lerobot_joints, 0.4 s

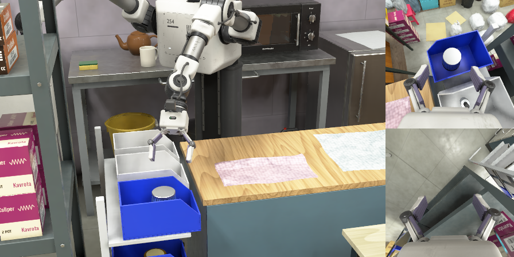R joints 128 0 66 0 -62 0, 680 -248 999, 0 0 -100, 0 100 0, 96. L joints 116 12 65 -67 -15 -107, 813 429 935, 63 30 -72, 44 -90 0, 88. Torso joints 622. Camera 1777 1183 1526, -76 -53 -38, -57 82 -2
{"right_j1.pos": 127.9, "right_j2.pos": 0.0, "right_j3.pos": 66.1, "right_j4.pos": 0.0, "right_j5.pos": -61.6, "right_j6.pos": 0.0, "right_grip.pos": 100, "left_j1.pos": 116.4, "left_j2.pos": 12.4, "left_j3.pos": 65.4, "left_j4.pos": -67.1, "left_j5.pos": -15.3, "left_j6.pos": -106.7, "left_grip.pos": 91, "t1.pos": 622.5}

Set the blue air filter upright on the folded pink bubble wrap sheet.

{"right_j1.pos": 127.9, "right_j2.pos": 0.0, "right_j3.pos": 66.1, "right_j4.pos": 0.0, "right_j5.pos": -61.7, "right_j6.pos": 0.0, "right_grip.pos": 100, "left_j1.pos": 115.9, "left_j2.pos": 12.4, "left_j3.pos": 64.6, "left_j4.pos": -66.8, "left_j5.pos": -13.5, "left_j6.pos": -108.5, "left_grip.pos": 91, "t1.pos": 622.4}
